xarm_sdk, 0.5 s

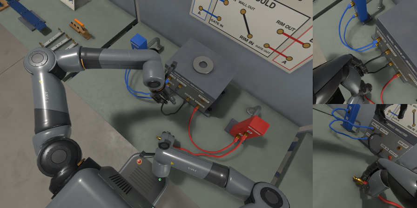R 354 44 22, 5 13 -99, 96 25 8, 10, tips 16 33 123, 25 60 125, 6 60 124, -13 40 61. L 490 119 214, 10 -70 -70, -2 -71 71, 31, tips 17 -23 124, 26 -70 124, 6 -71 125, -13 -40 67. Base. Camera 250 6 871, 27 21 -94, 62 -78 0
right.set_servo_cartesian([353.5, 44.2, 21.8, 175.4, -6.3, 105.1])
right.set_gripper_position(93)
right.move_thumb(15.8, 33.1, 123.2)
right.move_index(24.7, 60.4, 125.1)
right.move_middle(5.6, 59.7, 124.2)
right.move_ring(-13.2, 40.3, 61.1)
left.set_servo_cartesian([489.9, 119.0, 214.0, 134.9, -4.7, 3.3])
left.set_gripper_position(274)
left.move_thumb(16.9, -22.9, 123.8)
left.move_index(25.6, -70.1, 124.4)
left.move_middle(5.6, -70.6, 124.8)
left.move_ring(-13.1, -40.0, 66.8)
base.move(0.0, 0.0, 0.0)

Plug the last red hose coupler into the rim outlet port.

right.set_servo_cartesian([358.6, 42.5, 95.3, 181.7, -6.9, 91.0])
right.set_gripper_position(2)
right.move_thumb(21.6, 69.2, 105.6)
right.move_index(22.7, 39.6, 116.6)
right.move_middle(5.6, 43.7, 115.5)
right.move_ring(-13.2, 41.3, 57.2)
left.set_servo_cartesian([489.5, 119.2, 214.2, 134.9, -4.7, 3.3])
left.set_gripper_position(273)
left.move_thumb(17.1, -22.5, 123.4)
left.move_index(25.4, -70.1, 124.4)
left.move_middle(5.6, -69.9, 125.5)
left.move_ring(-13.2, -39.8, 66.2)
